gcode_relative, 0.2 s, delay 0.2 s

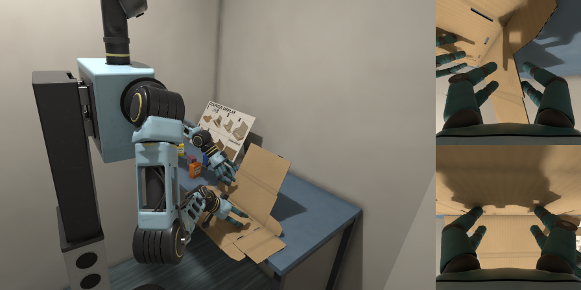R 401 -125 830, 78 9 -62, -11 99 0, 82, tips 19 -49 131, 19 49 131, -19 48 131, -19 -49 131. L 486 13 887, 35 -65 -68, 83 55 -10, 39, tips 19 29 130, 19 -25 129, -19 -26 129, -19 30 129. Base. Camera -121 -760 1457, 51 76 -39, 84 -54 6

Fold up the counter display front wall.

T1 G91 G1 X-0.1 Y0.3 Z0.1 A0.0 B0.0 C0.0 S66.6
T2 G91 G1 X-0.2 Y1.5 Z0.1 A-0.2 B0.1 C-0.1 S50.8
T2 M100 (index) 0.0 -1.1 -0.1
